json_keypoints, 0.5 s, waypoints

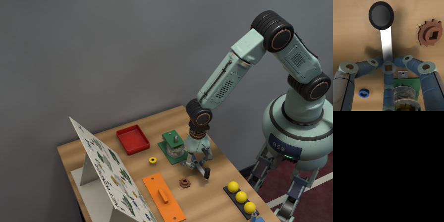R 399 -199 33, 0 1 -100, 56 -83 -1, 20, tips 0 -18 146, 16 9 146, -14 9 146. Base. Camera 1207 342 1118, -58 -49 -65, -65 76 0
{"arm": {"points": [399.2, -199.5, 152.8, 387.5, -182.3, 32.9, 410.1, -215.3, 32.6], "thumb": [0.0, -18.2, 146.1], "index": [16.3, 9.2, 145.6], "middle": [-14.4, 9.0, 145.5]}, "base": [0.0, 0.0, 0.000]}

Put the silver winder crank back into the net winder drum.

{"arm": {"points": [394.3, -237.3, 248.3, 386.8, -225.8, 128.5, 401.7, -246.2, 128.2], "thumb": [0.0, -3.1, 137.9], "index": [-2.7, -1.8, 134.3], "middle": [4.1, -2.3, 133.9]}}
